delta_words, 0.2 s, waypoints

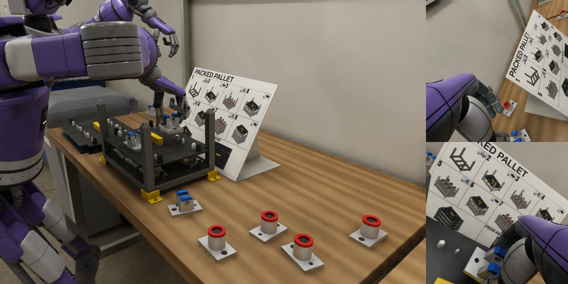R -122 288 932, 0 100 0, 86 0 52, 34, tips 15 21 124, 23 70 126, 6 70 126, -10 44 55. L -187 143 1332, 0 100 -1, -99 0 14, 30, tips 15 -24 124, 23 -69 125, 6 -70 125, -10 -40 66. Base. Camera 451, 0 36 93, 100 0 0

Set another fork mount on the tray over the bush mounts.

R left 2 down 7 away 33 ccw 5 close 15t503530491i499485496m500486495r500500500 L down 1 tipaway 0 open 1t500499500i500501500r500500500 B500500500
